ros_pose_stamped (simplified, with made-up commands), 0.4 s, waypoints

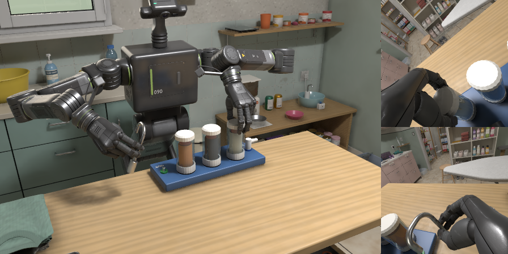R 534 -259 149, 0 74 -67, 100 0 0, 3, tips 14 38 123, 23 55 125, 4 56 125, -10 43 56, -22 42 51. L 514 73 139, 0 0 -100, -100 0 0, 50, tips 15 -11 125, 24 -75 126, 6 -75 126, -10 -43 56, -22 -42 51. Camera 1400 -473 576, -85 37 -39, 41 91 -3
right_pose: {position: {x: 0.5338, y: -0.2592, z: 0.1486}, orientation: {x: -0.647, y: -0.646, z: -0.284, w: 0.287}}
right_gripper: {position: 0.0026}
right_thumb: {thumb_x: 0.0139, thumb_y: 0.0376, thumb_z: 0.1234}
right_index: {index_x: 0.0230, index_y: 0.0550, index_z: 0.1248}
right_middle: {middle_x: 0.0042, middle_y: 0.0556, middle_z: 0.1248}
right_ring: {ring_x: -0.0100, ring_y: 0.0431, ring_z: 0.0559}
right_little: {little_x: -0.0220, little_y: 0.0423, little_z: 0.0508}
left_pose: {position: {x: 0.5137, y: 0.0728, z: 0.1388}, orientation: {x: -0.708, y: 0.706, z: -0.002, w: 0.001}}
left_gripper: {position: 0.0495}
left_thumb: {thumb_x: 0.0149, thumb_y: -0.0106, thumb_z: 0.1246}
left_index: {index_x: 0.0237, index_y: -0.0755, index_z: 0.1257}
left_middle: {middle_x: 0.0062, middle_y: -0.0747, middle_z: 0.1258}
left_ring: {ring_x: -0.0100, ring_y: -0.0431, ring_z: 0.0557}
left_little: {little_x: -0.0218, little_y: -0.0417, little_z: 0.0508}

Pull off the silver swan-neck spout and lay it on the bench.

right_pose: {position: {x: 0.5626, y: -0.2795, z: 0.1316}, orientation: {x: -0.680, y: -0.681, z: -0.191, w: 0.192}}
right_gripper: {position: 0.0000}
right_thumb: {thumb_x: 0.0171, thumb_y: 0.0617, thumb_z: 0.1129}
right_index: {index_x: 0.0209, index_y: 0.0420, index_z: 0.1188}
right_middle: {middle_x: 0.0049, middle_y: 0.0427, middle_z: 0.1177}
right_ring: {ring_x: -0.0101, ring_y: 0.0434, ring_z: 0.0558}
right_little: {little_x: -0.0217, little_y: 0.0423, little_z: 0.0507}
left_pose: {position: {x: 0.5128, y: 0.0721, z: 0.1374}, orientation: {x: -0.707, y: 0.707, z: 0.001, w: -0.001}}
left_gripper: {position: 0.0349}
left_thumb: {thumb_x: 0.0171, thumb_y: -0.0410, thumb_z: 0.1186}
left_index: {index_x: 0.0220, index_y: -0.0593, index_z: 0.1222}
left_middle: {middle_x: 0.0060, middle_y: -0.0596, middle_z: 0.1210}
left_ring: {ring_x: -0.0101, ring_y: -0.0434, ring_z: 0.0555}
left_little: {little_x: -0.0212, little_y: -0.0410, little_z: 0.0513}
